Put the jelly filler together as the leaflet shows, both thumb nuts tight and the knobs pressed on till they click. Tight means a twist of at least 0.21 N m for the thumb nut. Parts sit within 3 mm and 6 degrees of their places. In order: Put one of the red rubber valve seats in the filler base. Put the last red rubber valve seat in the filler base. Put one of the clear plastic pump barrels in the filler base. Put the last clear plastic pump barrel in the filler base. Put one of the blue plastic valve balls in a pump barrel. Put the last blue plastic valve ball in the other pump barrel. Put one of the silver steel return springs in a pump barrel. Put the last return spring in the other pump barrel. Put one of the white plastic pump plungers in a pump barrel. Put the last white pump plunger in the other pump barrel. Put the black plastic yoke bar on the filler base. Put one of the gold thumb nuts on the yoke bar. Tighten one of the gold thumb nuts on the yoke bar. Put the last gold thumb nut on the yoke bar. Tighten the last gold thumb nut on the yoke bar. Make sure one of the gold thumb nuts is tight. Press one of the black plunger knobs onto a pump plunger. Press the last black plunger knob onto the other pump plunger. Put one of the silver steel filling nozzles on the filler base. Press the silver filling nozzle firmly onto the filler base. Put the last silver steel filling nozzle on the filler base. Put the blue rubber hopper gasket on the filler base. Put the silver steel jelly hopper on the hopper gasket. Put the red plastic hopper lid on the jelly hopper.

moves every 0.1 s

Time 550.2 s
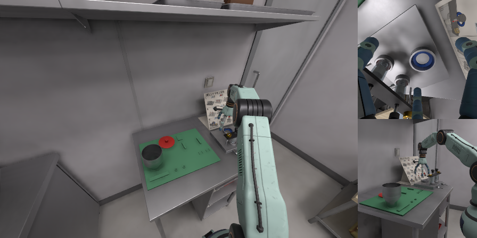C537 R580635416500600500565500576136t500423646i566538647m434538647e558557334

R463487490t500501500
R463487490
R462488489
R462489487
R462491484
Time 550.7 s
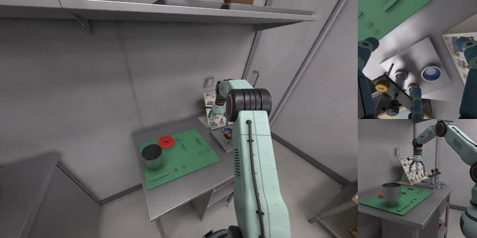C537 R560628410501600500565500576136t500424646i566538647m434538647e547545327

R461492480
R459494477
R459495476
R459495476
R458495476
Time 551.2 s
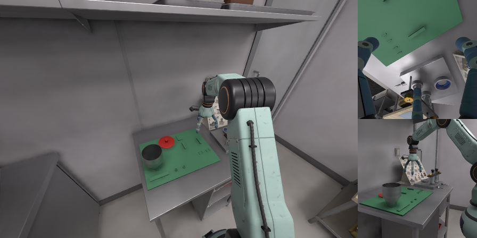C537 R537625398501600500565500576136t500424646i566538647m434538647e537534316

R458496477
R459496476
R460495476
R460495476
R460496476
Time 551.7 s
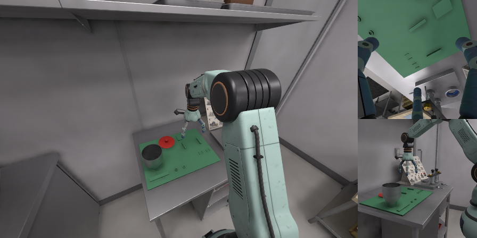C537 R515623385501600500565500576136t500424646i566538647m434538647e529528306

R459496476500500501500
R462497477
R464498477
R465500477
R465500477
